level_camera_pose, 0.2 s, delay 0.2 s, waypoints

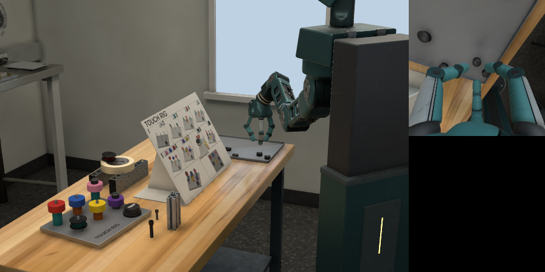R 207 707 2134, 0 100 1, 86 0 -50, 36, tips 0 -26 152, 23 13 152, -23 13 152. Base. Camera 780, 0 31 95, 100 1 0
R552677784500600501586500450036t500500500i500500500m500500500 B500500500

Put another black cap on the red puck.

R552688783500600500586500449036 B500500499
